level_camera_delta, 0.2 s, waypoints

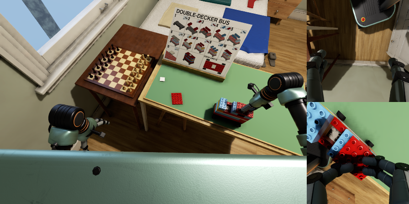R 463 637 284, 1 100 -1, 92 0 40, 15, tips 0 -16 128, 12 16 130, -12 15 130. L -252 619 149, 0 100 0, -38 0 -92, 126, tips 0 75 145, 12 -74 147, -12 -74 147. Base. Camera 772, 0 89 46, 100 0 0

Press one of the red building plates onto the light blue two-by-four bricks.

R500500500500500501502t500499500i500501500m500501500 L501501501500500501500 B500500500
